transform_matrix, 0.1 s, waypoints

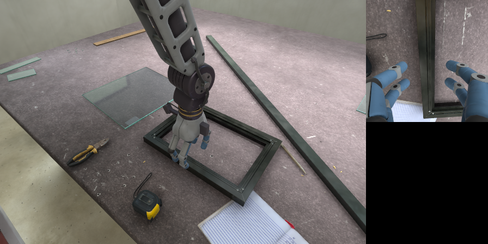R 749 -112 73, 4 -1 -100, 100 -1 4, 69, tips 18 -43 146, 18 42 147, -18 42 147, -18 -42 147. Camera 414 -342 549, 59 46 -67, 62 -78 1
matrix: 0.007 0.999 0.038 0.749 1.000 -0.006 -0.006 -0.112 -0.006 0.038 -0.999 0.073; gripper: 0.069; thumb: 0.018 -0.043 0.146; index: 0.018 0.042 0.147; middle: -0.018 0.042 0.147; ring: -0.018 -0.042 0.147

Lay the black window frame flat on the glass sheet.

matrix: 0.004 0.999 0.039 0.749 1.000 -0.004 -0.004 -0.112 -0.004 0.039 -0.999 0.073; gripper: 0.071; thumb: 0.018 -0.043 0.147; index: 0.018 0.043 0.147; middle: -0.018 0.043 0.147; ring: -0.018 -0.043 0.147
